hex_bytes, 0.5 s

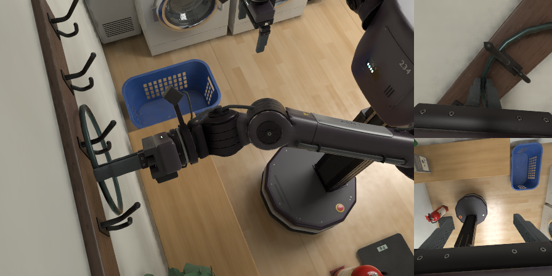R 125 733 642, 0 100 0, -35 0 94, 110. L -162 537 180, -94 0 -34, -20 82 54, 9. Camera 1697, 1 91 41, 100 -1 0

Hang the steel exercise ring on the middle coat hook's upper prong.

8008008008008008000007D3813805800800800FFF
